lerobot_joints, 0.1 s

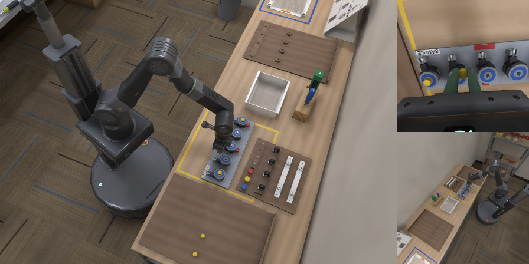R joints -32 44 87 0 49 16, 519 209 882, 0 0 -100, -27 96 0, 17. Torso joints 455. Base. Camera 865 -378 2189, -32 39 -86, 77 64 0
{"j1.pos": -31.9, "j2.pos": 43.8, "j3.pos": 87.2, "j4.pos": -0.1, "j5.pos": 49.3, "j6.pos": 16.4, "grip.pos": 15, "t1.pos": 455.1, "forward.pos": 0.0, "left.pos": 0.0, "turn_left.pos": 0.0}

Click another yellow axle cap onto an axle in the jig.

{"j1.pos": -36.8, "j2.pos": 46.0, "j3.pos": 82.7, "j4.pos": 0.3, "j5.pos": 51.4, "j6.pos": 21.0, "grip.pos": 6, "t1.pos": 455.2, "forward.pos": 0.0, "left.pos": 0.0, "turn_left.pos": 0.0}
